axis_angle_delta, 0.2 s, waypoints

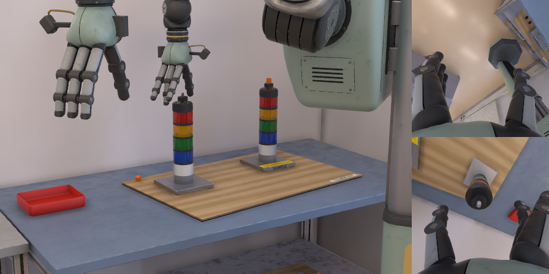R 563 -303 269, -1 0 -100, 1 100 0, 126, tips 0 -73 146, 23 102 130, 0 73 147, -23 101 131. L 338 446 406, 0 0 -100, 0 -100 0, 126, tips 0 76 145, 23 -74 147, 0 -74 147, -23 -74 147. Base. Camera -246 1357 608, 39 -89 -24, -92 -40 0

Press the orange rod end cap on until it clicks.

right position: 2.7 0.1 0.6; rotation: 0.02 -0.22 0.98 4.3; gripper: 11.3; thumb: 0.0 0.8 -0.1; index: 0.0 0.1 0.0; middle: 0.0 -1.0 0.0; ring: 0.0 0.1 -0.1
left position: 0.0 0.0 0.0
base: 0.0 0.0 0.0
